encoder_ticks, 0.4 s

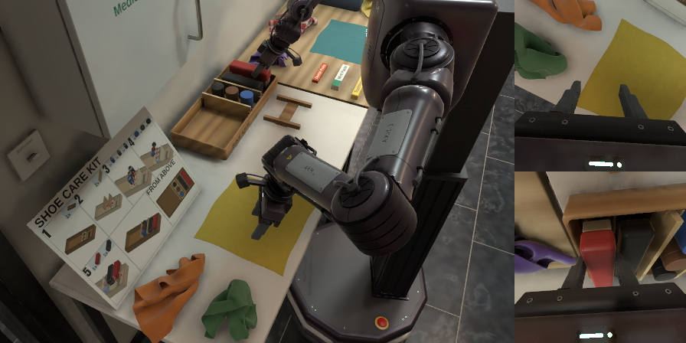R joints 43 83 -90 105 -17 -31 112, 429 -433 840, 48 -16 -86, 31 95 0, 43. L joints 76 75 -115 130 -45 -43 -44, 353 263 894, 34 4 -94, 10 -99 0, 59. Torso joints 821. Base. Camera 280 893 1781, 8 -67 -74, -99 -12 0
2543,2989,1026,3248,1857,1696,3323,43,2909,2897,738,3526,1539,1561,1542,59,821,0,0,2048

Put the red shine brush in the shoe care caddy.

2538,2979,1025,3237,1865,1697,3319,35,2909,2895,739,3524,1536,1563,1544,59,821,0,0,2048
